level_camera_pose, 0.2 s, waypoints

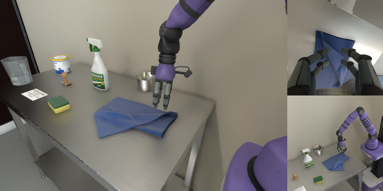R 71 311 510, -7 98 -18, -25 -19 -95, 30, tips 18 -23 146, 18 23 146, -18 23 146, -18 -23 146. Camera 398, 0 48 88, 100 -1 0
R518578377493598482475481405030t500500500i500500500m500500500r500500500

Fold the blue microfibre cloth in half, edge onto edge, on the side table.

R508577373495599486489485402031
